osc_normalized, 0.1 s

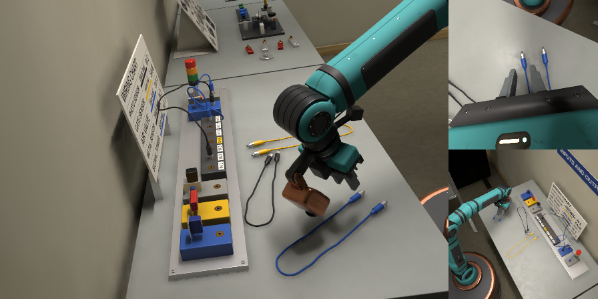R 564 33 66, -46 -13 -88, -32 95 3, 28. Camera 1004 703 627, -24 -83 -50, -93 35 -14

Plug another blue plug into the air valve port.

[-0.005, 0.000, -0.009, 0.000, 0.000, 0.000, 0.50]
